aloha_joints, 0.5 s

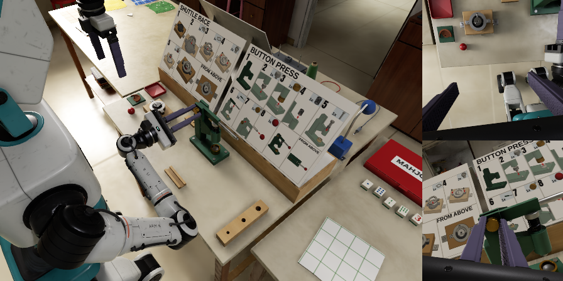R joints 38 9 -75 112 -48 -91 100, 533 -3 192, 100 -7 0, -6 -87 -49, 24. L joints -23 141 50 102 138 -93 45, 379 225 343, 0 0 -100, 0 -100 0, 128. Torso joints 301. Base. Camera 107 -556 833, 44 49 -75, 74 -67 0
[-0.393, 2.453, 0.868, 1.772, 2.404, -1.624, 0.785, 1.00, 0.672, 0.158, -1.302, 1.954, -0.842, -1.590, 1.746, 0.18, 0.301, 0.000, 0.000, 0.000]

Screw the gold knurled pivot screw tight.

[-0.393, 2.453, 0.868, 1.772, 2.404, -1.624, 0.784, 1.00, 0.594, 0.134, -1.233, 1.955, -0.893, -1.525, 2.003, 0.16, 0.301, 0.000, 0.000, 0.000]
